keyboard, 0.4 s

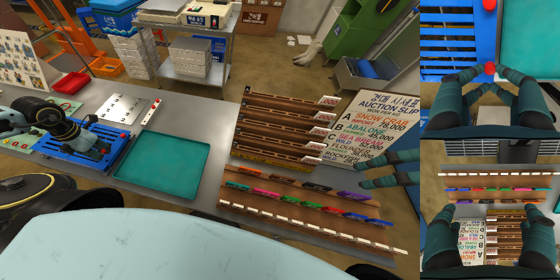R 359 260 71, 0 100 0, -97 0 25, 112, tips 19 -66 131, 19 66 131, -19 66 131, -19 -66 131. L -409 468 239, 0 100 1, 97 1 -25, 15, tips 19 15 130, 19 -16 131, -19 -7 127, -19 6 127. Base. Camera 573, 0 84 54, 100 0 0

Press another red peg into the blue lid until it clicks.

L> a4 f2 s12 x15
